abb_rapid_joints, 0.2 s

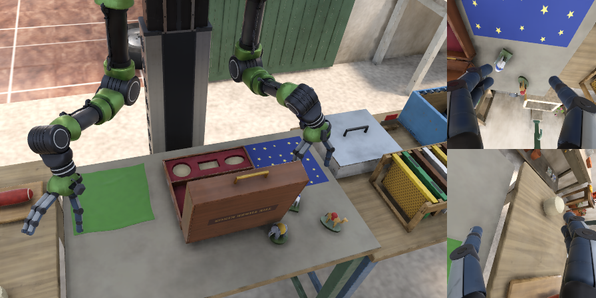R joints 37 -3 110 21 -96 16, 499 -468 114, 68 -36 -64, 26 -70 66, 126, tips 0 -75 146, 12 74 147, -12 74 147. L joints 6 -9 121 -34 -88 -95, 473 313 121, 36 -6 -93, 0 100 -6, 91, tips 0 55 146, 12 -54 147, -12 -54 147. Torso joints 694. Base. Camera 1124 -291 985, -65 28 -71, 32 94 9
T_ROB_R: MoveAbsJ [37.4,-2.8,110.0,21.1,-96.2,16.2], vmax, fine, tool0;
T_ROB_R: g_MoveTo 126.1;
T_ROB_R: Set_thumb [0.0,-74.9,145.6];
T_ROB_R: Set_index [11.5,73.7,146.7];
T_ROB_R: Set_middle [-11.5,73.7,146.7];
T_ROB_L: MoveAbsJ [6.4,-8.6,120.7,-34.2,-88.1,-94.6], vmax, fine, tool0;
T_ROB_L: g_MoveTo 91.1;
T_ROB_L: Set_thumb [0.0,54.5,145.8];
T_ROB_L: Set_index [11.5,-53.7,146.8];
T_ROB_L: Set_middle [-11.5,-53.7,146.8];
Set_torso [694.0];
Set_base [0.0,0.0,0.0];

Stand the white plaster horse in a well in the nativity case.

T_ROB_R: Set_index [11.5,73.6,146.8];
T_ROB_R: Set_middle [-11.5,73.6,146.8];
T_ROB_L: MoveAbsJ [4.2,-6.1,118.9,-33.9,-87.2,-102.2], vmax, fine, tool0;
T_ROB_L: g_MoveTo 85.0;
T_ROB_L: Set_thumb [0.0,51.9,145.7];
T_ROB_L: Set_index [11.5,-50.5,146.7];
T_ROB_L: Set_middle [-11.5,-50.5,146.7];
Set_base [0.3,-0.1,0.0];
